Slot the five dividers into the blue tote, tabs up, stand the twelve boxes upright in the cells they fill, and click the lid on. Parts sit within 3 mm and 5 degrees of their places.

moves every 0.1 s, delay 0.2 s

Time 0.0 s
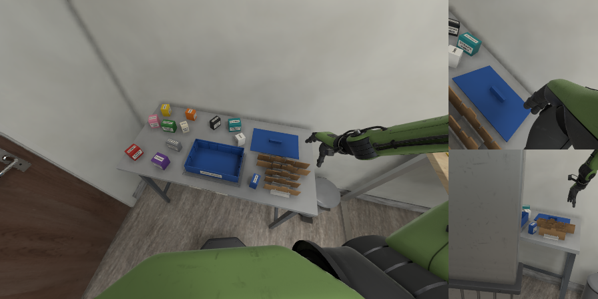C556 R594640344500600500494500600096t515488623i521606624m504606625r487607622e615530285 E497556

hold
Rm500498500
Ri498500500m500481499r500489501
Ri496500500m500456485r500458494
Ri495500500m502445462r502436467
Rm502458456r503449447
Ri498500500m502482468r502477457
Rr501496479
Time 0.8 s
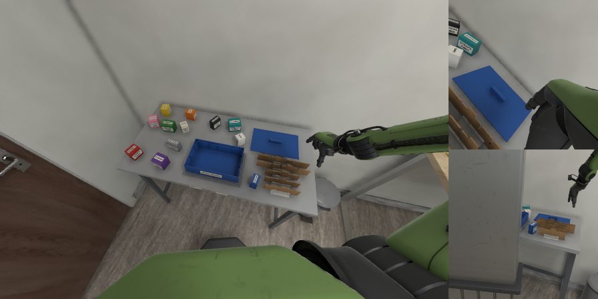C556 R594640344500600500494500600076t515488623i517605624m505553600r488551603e615530285 E497556

Rm500499494r500499493
Rm500500496r500500495
Rr500501496 B505500504
B518500514
B534501526
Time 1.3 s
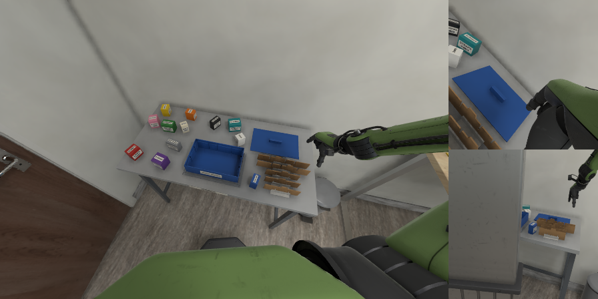C556 R594640344500600500494500600072t515488623i516605624m506544575r490540567e615530285 E497556

R498502506 B544501533
B543501532
B532501524
hold
R501496491
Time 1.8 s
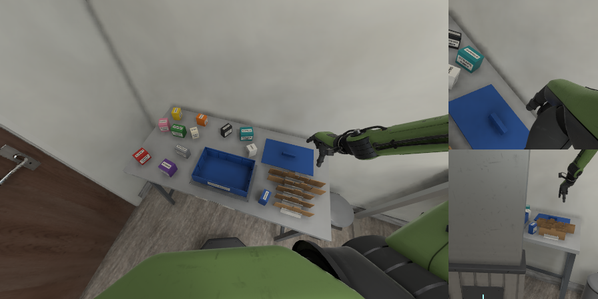C556 R594640343500600499494501600072t515488623i516605624m506544575r490540566e616530279 E497556

hold
hold
hold
R499502505
hold
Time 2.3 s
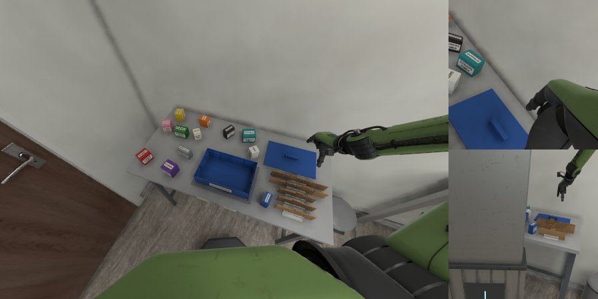C555 R594640344499600500494500600072t515488623i516605624m506544575r490540566e615530286 E497556

hold
hold
hold
R499501500500501500500t500501500i500499500
R499504492501504503500t500509501i500491501
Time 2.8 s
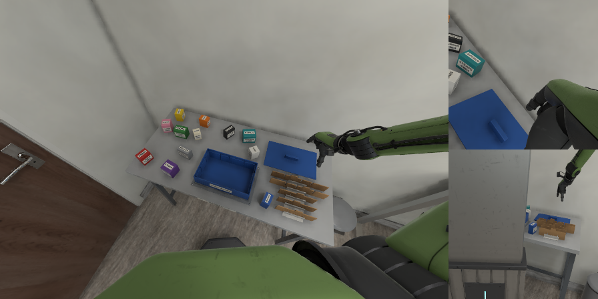C556 R594640344499600500494500600072t515488623i516605624m506544575r490540566e615530285 E497556

R498507481502509506500t500512501i500488501
R497512469503514509500t500515501i500484501
R496515463504518511500t500513500i500486500
R495517463504521512500t500513500i500486500
R494516467504521511500t500514500i500487500
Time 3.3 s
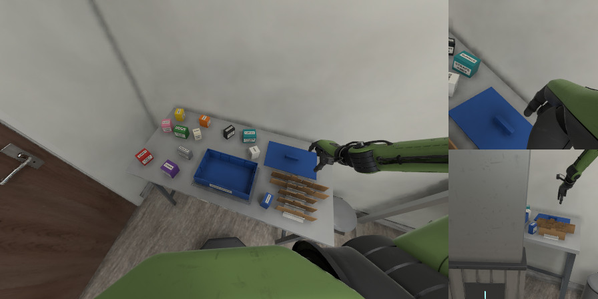C556 R592644335490599503509497600050t515502624i516590625m506544575r490540566e621536276 E497556

R494513473502518509500t500513500i500487500
R494509481501514506500t500510500i500488500
R496505490501508503500t500509500i500489500
Rt500509500i500490500
Rt500510500i499496500
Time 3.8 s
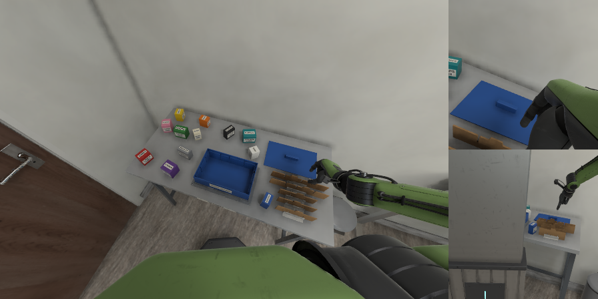C556 R589650322477596514540496592022t515520624i516570625m506544575r490540566e628556251 E497556

Rt500500499
Rt500509497i501489497m500500498r500500498
Rt500503500i500498500m500500499r500500499
Rt501510498i502491497m500500499r500500499
Rt502520493i503482492m500500497r500500498
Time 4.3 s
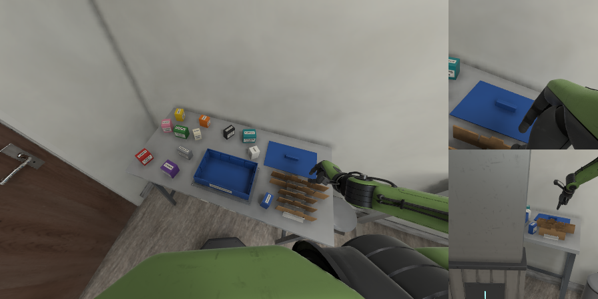C556 R588650322477596514541496591004t515532623i516557624m506544573r490540565e628559248 E497556

Rt500499500i500500501m500500501r500500501
R500505500t501505499i501496499m500500499r500500499e500503502
R500512500t499492503i498510503m500500502r500500502e500511502
R499521500e500520499
R499527501e500528495
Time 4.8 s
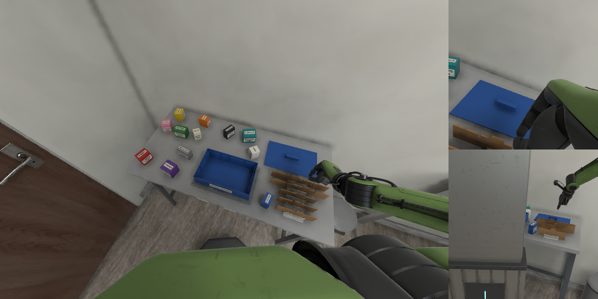C556 R589650322477596514541496591000t516539622i517552623m506544573r490540565e628558248 E497556

R500529501i499504501m500500501e499531492
R499528501e500529494
R498527501e500527496
R498525502e500523500
R499521502e501516508
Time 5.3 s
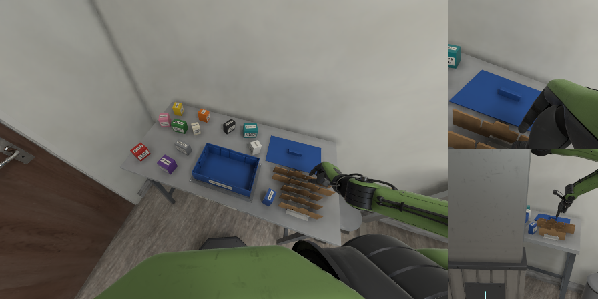C556 R589651321476596515540496592006t515532624i515561625m506544574r490540566e628561246 E497556

R499513502e501507511
hold
R499500500
hold
hold
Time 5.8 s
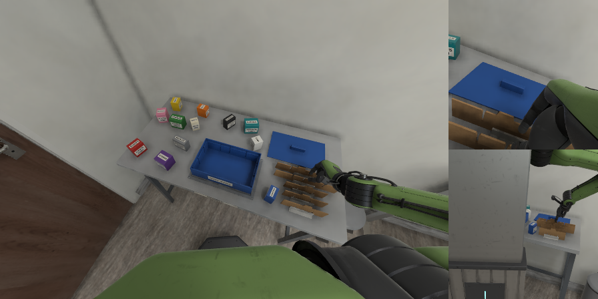C556 R588650322477596514541496591006t515532624i515561625m506544574r490540566e628558249 E497556

hold
R499501500
R499501499
hold
hold
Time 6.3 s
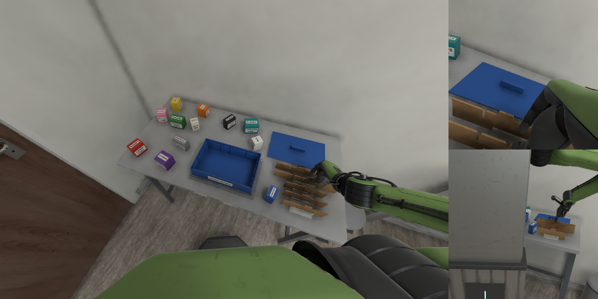C556 R588650321477596514541496591006t515532624i515561625m506544574r490540566e628559248 E497556

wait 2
R499505500e500504500
R499512499e500512500
R500519500e500518500
R500519500e500518501
R500514501e500512501
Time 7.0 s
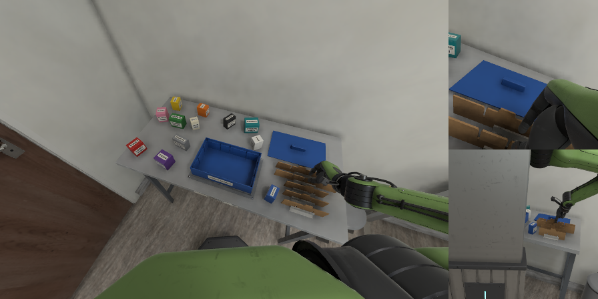C556 R588650321477596514541496591006t515532624i515561625m506544574r490540566e628560248 E497556

Re500504501
hold
hold
R500500499
hold
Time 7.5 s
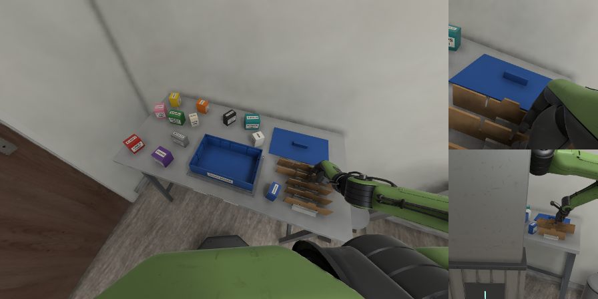C556 R588650321477596514541496591006t515532624i515561625m506544574r490540566e628558249 E497556

Rt500505500i500496500
hold
Ri501495500
Rt500504500i501495500
Rt500504500i501496500
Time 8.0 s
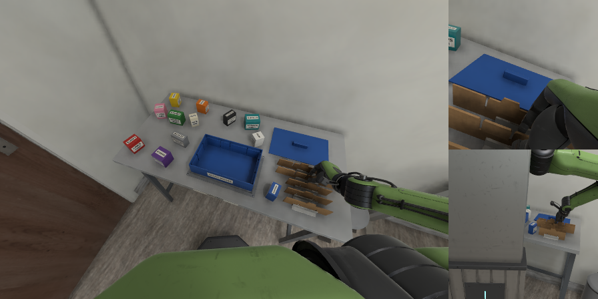C556 R588650321477596514541496591000t515536624i516558625m506544574r490540566e628559248 E497556

Rt500504500i500495500
Rt500504500i500496500
Rt500503499i500496499
Rt501507497i502492496m500500497r500500498
Rt501509496i502490495r500500497
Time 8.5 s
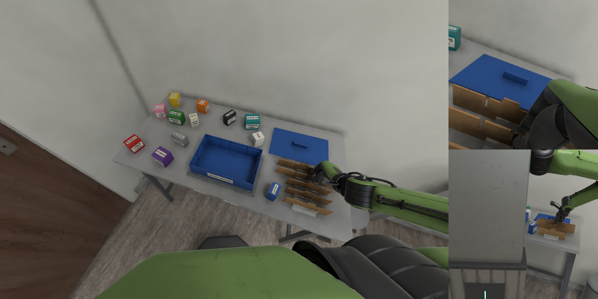C556 R588650321477596514541496591000t515539625i516554626m506544574r490540566e628559248 E497556

Ri502491496m500500497
Rt501510497i501490497m500500497r500500497
Rm500500497r500500497
Rm500500497
Rm500500497r500500497
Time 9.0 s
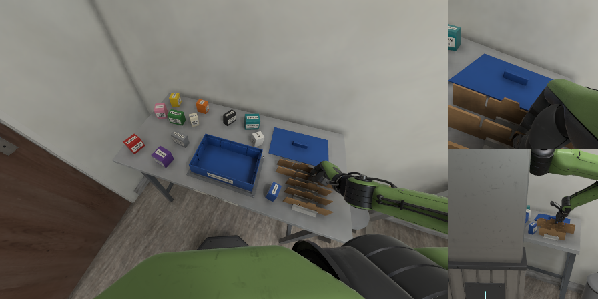C556 R588650321477596514541496591000t515540624i517553625m506544571r490540563e628559248 E497556

R500498500
R500492500m500500497r500501497e500491501
R500484500e500483501
R500477500m500500497r500501498e500475504
R500472499e500470507
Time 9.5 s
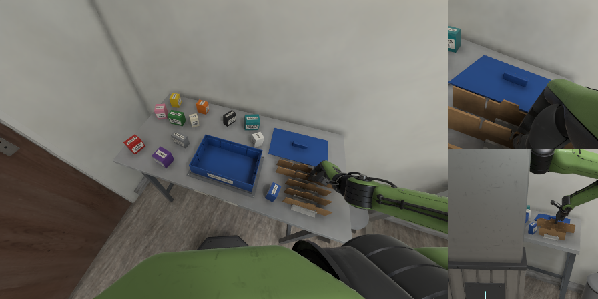C556 R588650321477596514541496591000t515540624i516553626m506544566r490541558e628560248 E497556

R500471499e500471506
R500473499m500501499r500501499e500473504
R501474499500499501500e500476501
R501475498e500477500
R501478498e500481495
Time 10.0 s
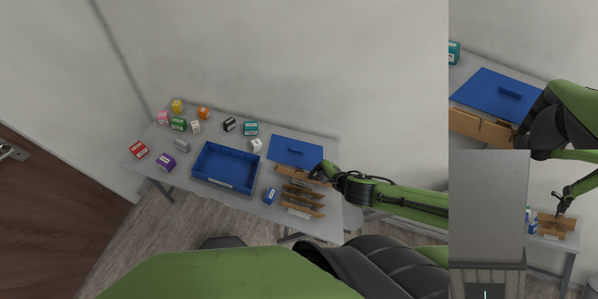C556 R588649322478597514541497591000t515540624i516553626m506545563r490542556e628557250 E497556

R501485498e500489492
hold
hold
hold
hold
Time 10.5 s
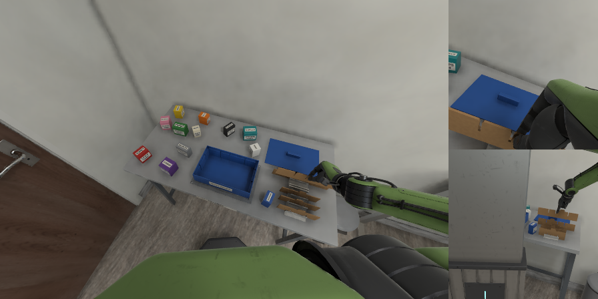C556 R588650321477596514540497591000t515540624i516553626m506545563r490543556e628559248 E497556

hold
B500500502
B500500509
B500500521
R499500501 B500500535
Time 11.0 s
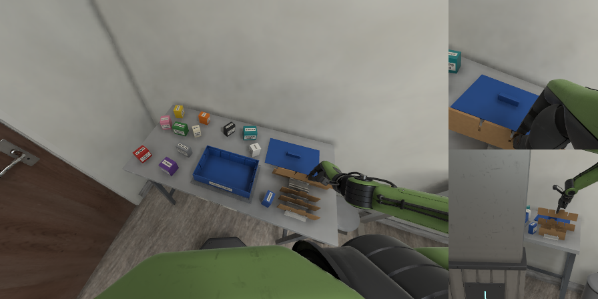C556 R588650321477596514540497591000t515540624i516553626m506545563r490543556e628559248 E497556

B500500547
B500500557
B500500566
B500500574
R499499501 B499500578
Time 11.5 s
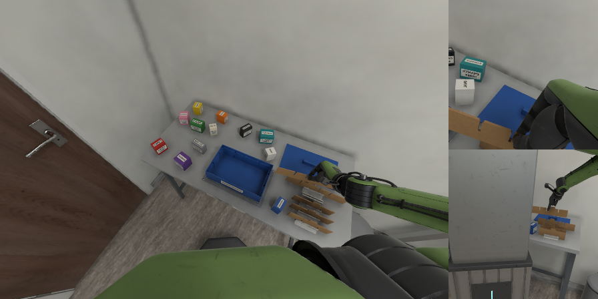C556 R588650321477596514540497591000t515540624i516553626m506545563r490543556e629558246 E497556

B499500582
B499500582
B500500581
B499500577
B499500572
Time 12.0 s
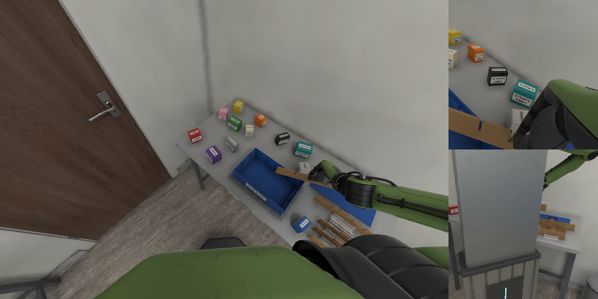C556 R588650321477596513540497591000t515540624i516553626m506545563r490543556e629558245 E497556

B499500564
B500500555
B500500543
R500501500 B499500532
B499500518
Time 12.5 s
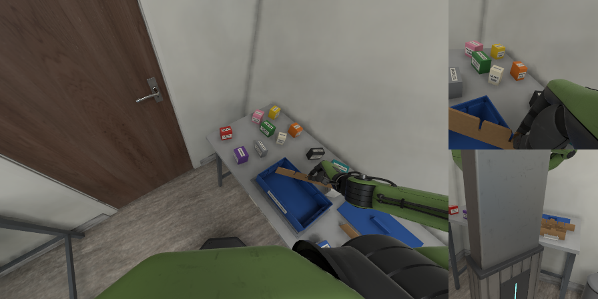C556 R588650321477596513540497591000t515540624i516553626m506545563r490543556e628558249 E497556

hold
hold
R500500499
hold
R500500500
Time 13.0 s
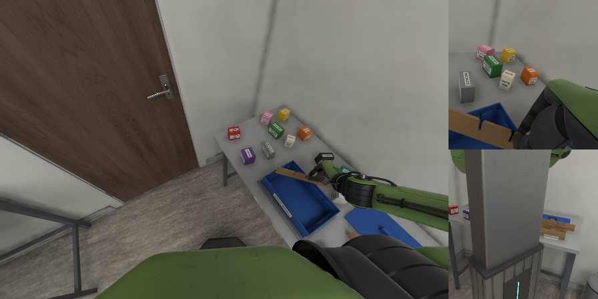C556 R588650321477596513540497591000t515540624i516553626m506545563r490543556e628558250 E497556

hold
hold
R499499496501505500500
R498498492502511500500
R499496487503518499500
R500495486504522499500
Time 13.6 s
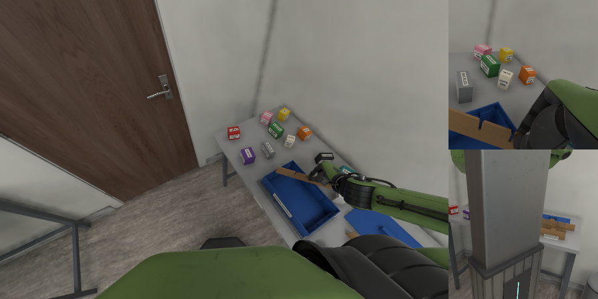C556 R588650320478596516547496588000t515540624i516553626m506545563r490543556e628561245 E497556

R501496488503523499500
R501497491502521499500
R500497494500519500500
R500497496500518500500
R500497497499518501500
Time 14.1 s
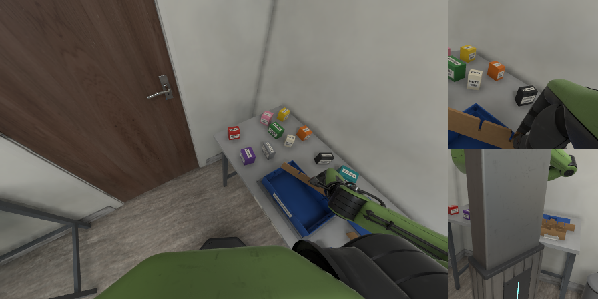C556 R588648316488596526576492565000t515540624i516553626m506545563r490543556e620584229 E497556

R500496498498517501500
R499496500498514501500
R499496501498511501500
hold
R501499501500503500500
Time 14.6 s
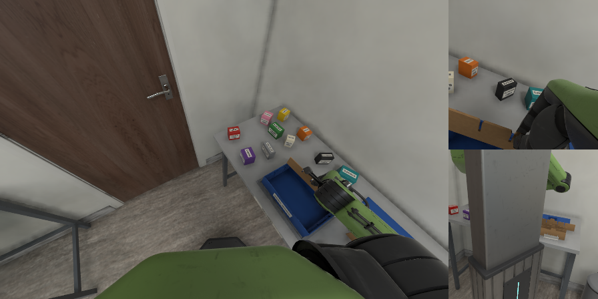C556 R588646315493596527590495544000t515540624i516553626m506545563r490543556e610600227 E497556

hold
R500500500500500500500
hold
hold
R500505500e500505500
R500512500e500513500
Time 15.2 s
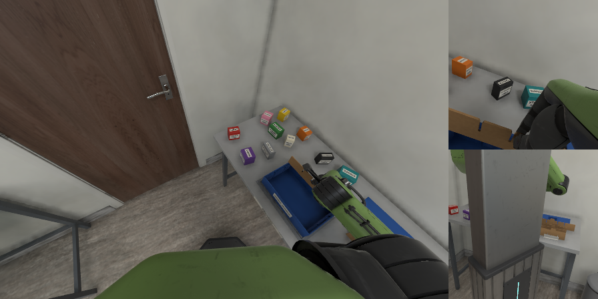C556 R588646315494596526591495540000t515540624i516553626m506545563r490543556e608603228 E497556

R500518500e500519500
R499517500e500519500
R499511500e500512500
hold
hold
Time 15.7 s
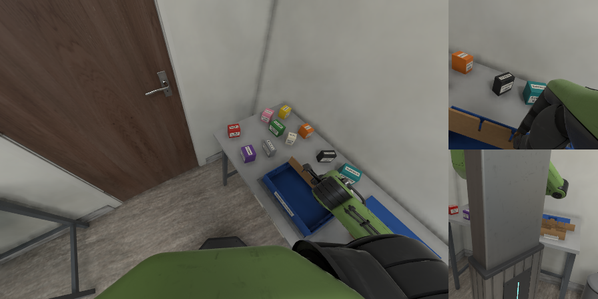C556 R588646315494596526591495540000t515540624i516553626m506545563r490543556e608604228 E497556

hold
hold
R500499501
R500498502500501500500
hold
hold
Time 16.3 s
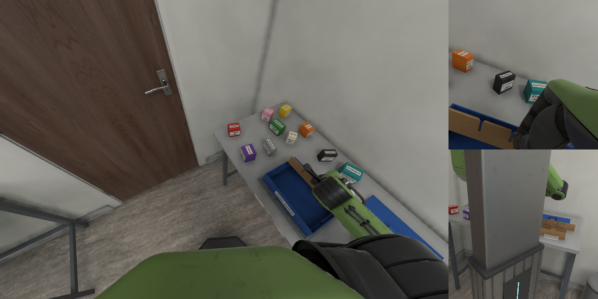C556 R588646315494596526591495540000t515540624i516553626m506545563r490543556e608603228 E497556

hold
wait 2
R500501500
R500502500
R500503500e500504500
R500503500e500505501
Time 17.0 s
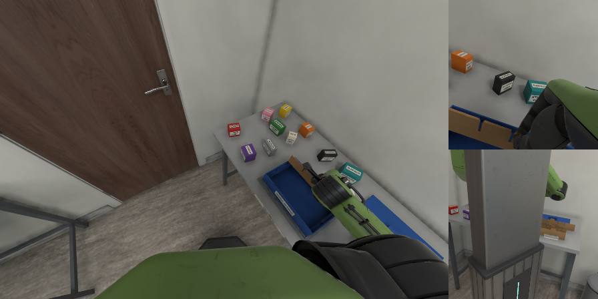C556 R588646316494596526592495540000t515540624i516553626m506545563r490543556e607604229 E497556

R500503500e501506501
R500503500e501505500
R500504500e501506500
R500505500e500505500
R500505500e500506500
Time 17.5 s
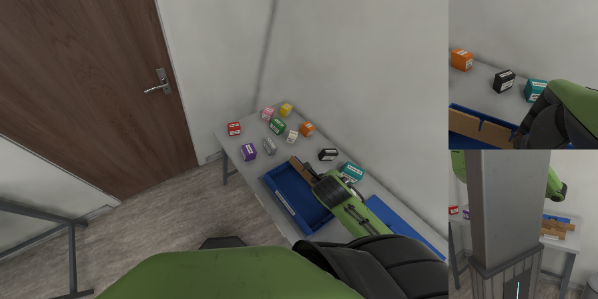C556 R588645316494596526592495539000t515540624i516553626m506545563r490543556e607604229 E497556

R500505500e500506500
R500505500e500506500
R499505500e500506500
R499505500e500506500
R500505500e500506500
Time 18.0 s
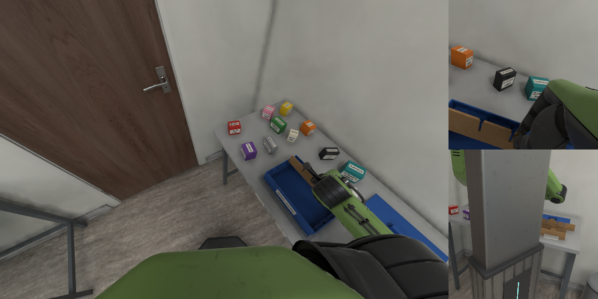C556 R588646316494596526592495540000t515540624i516553626m506545563r490543556e607604229 E497556

R500504500e500505500
R500504500e501505500
R500503500e501505500
R500503499e500503500
R500502500e500503500
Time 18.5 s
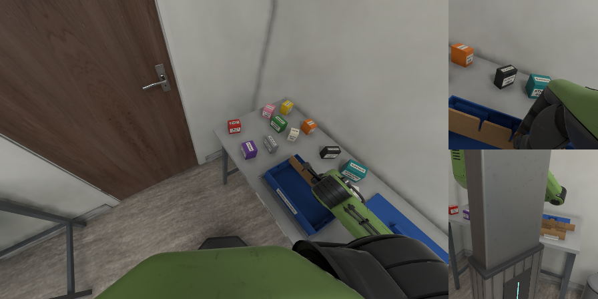C556 R588645316494596526592495539000t515540624i516553626m506545563r490543556e607604229 E497556

R500502500e500502500
Re500502500
Rt500509497i502489496r500501500
hold
hold
R500501500
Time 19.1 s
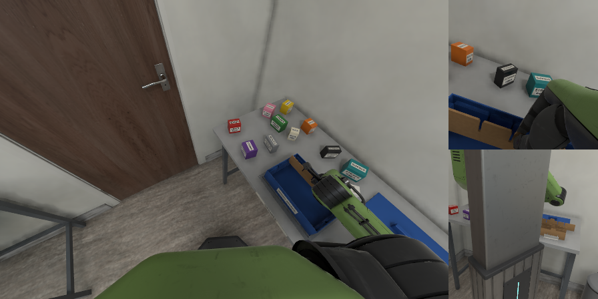C556 R588646316494596526592495540000t515540624i517553626m506545563r490543556e607604229 E497556

R500506500e500507500
R500514500e500515500
R500521500e499522500
R500523500e499523500
R499520500e500522501
R499512500e500515501
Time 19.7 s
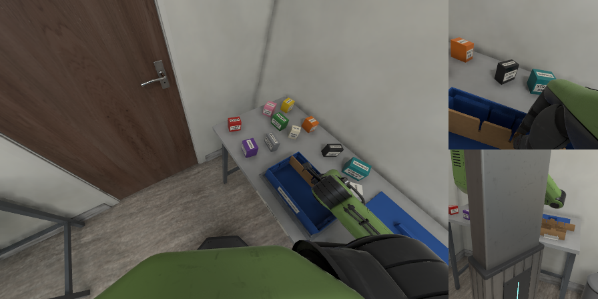C556 R588646316494596526592495540000t515539624i517552626m506545563r490544556e607605229 E497556

hold
hold
hold
hold
Rt501509497i501491496
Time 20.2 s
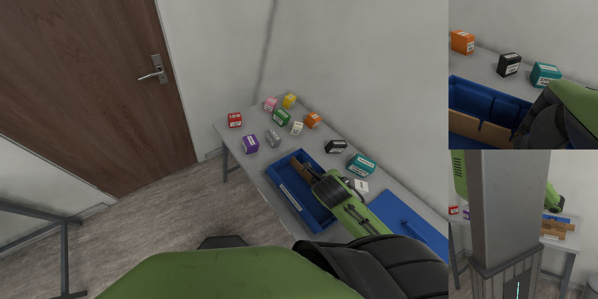C556 R588645316494596526592495540000t515539624i517552626m506545563r490544556e607604229 E497556

Rt501504499i501495499
Rt500499500i500501500
Rt500498500i500501500
Rt500497500i500502499
Rt500497500i499508501
Rt500495500i498511500m500499503r500499503
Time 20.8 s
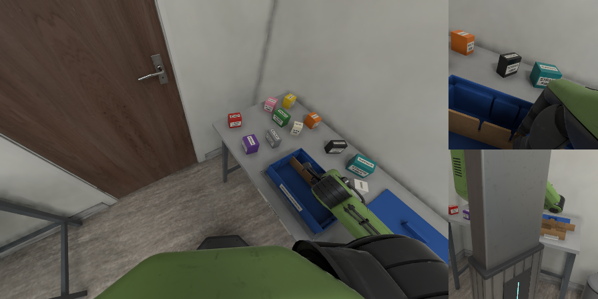C556 R588645316494596526592495539000t515537624i517553626m506545563r490544556e607604229 E497556

Rt500497500i498513500m500500506r500497506
Ri499507499m500499504r500497507
Ri500500499m500498505r500498506
Rm500499505r500500504
Rm500500505r500500503
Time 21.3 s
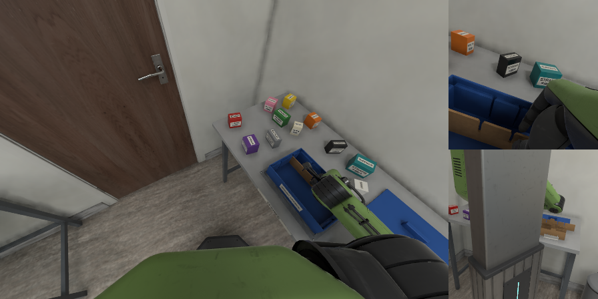C556 R588645316494596526592495540006t515533624i515563626m506544569r490540563e607604229 E497556

Rm500500502
Rm500500502
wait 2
R500497500
R500490500e500491500
R500482500e500481500
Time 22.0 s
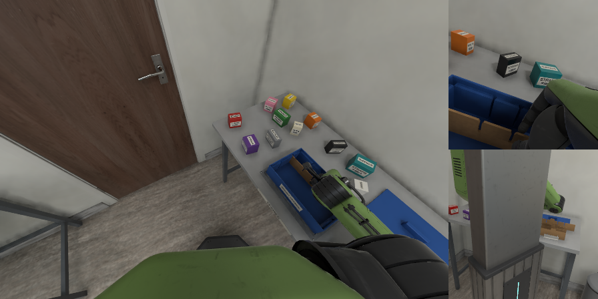C556 R588645316494596526592495539004t515533624i515561625m506543574r490540566e607604229 E497556

R500475500e501475500
R501472499e502474501
R501471500e502475502
R501474500e501476501
R500480500e499478499
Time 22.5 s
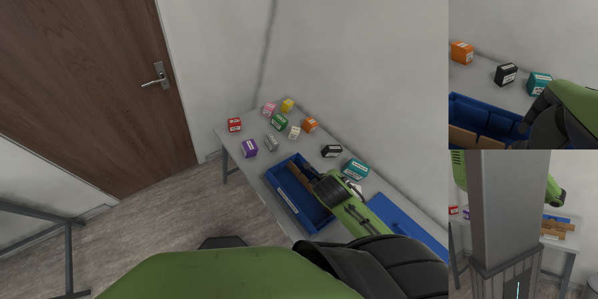C556 R588644316495596527592494539004t515533624i515561625m506543574r490540566e608604229 E497556

R500489500e498486498
hold
hold
hold
B497500494
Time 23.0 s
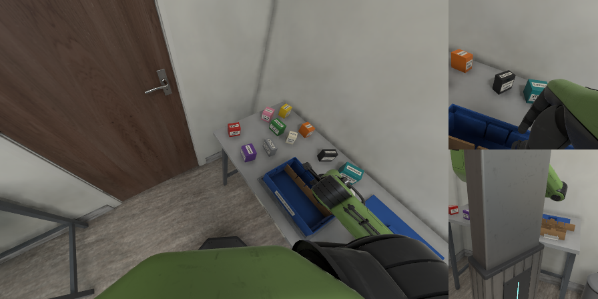C556 R588646316494596526592495539004t515533624i515561625m506543574r490540566e607604229 E497556

B491500480
R500499498 B483501461
R501499496500500500500 B476501446
B471502436
R501499498 B470502433
